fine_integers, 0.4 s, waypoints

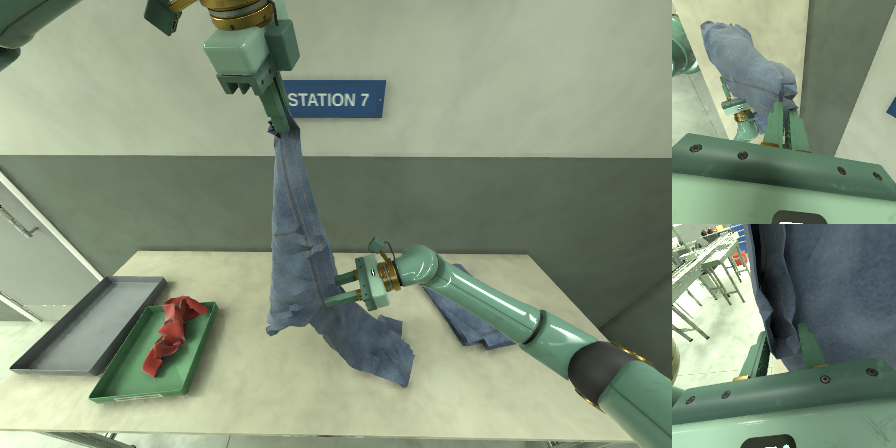R 408 14 1264, -7 94 -34, 100 7 0, 36. L 460 80 1612, 40 -11 -91, 87 -25 42, 5. Base. Head 0 37. Camera 100 0 1692, 80 0 -60, 0 -100 0
40796,1360,126397,-13986,-15044,-9742,3582,45986,8009,161220,22103,16748,3700,512,0,0,0,10,6487

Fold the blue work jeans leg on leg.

40745,1352,126413,-13983,-15054,-9750,2274,45907,8009,161388,22086,16739,3744,678,-2,18,0,1,6507
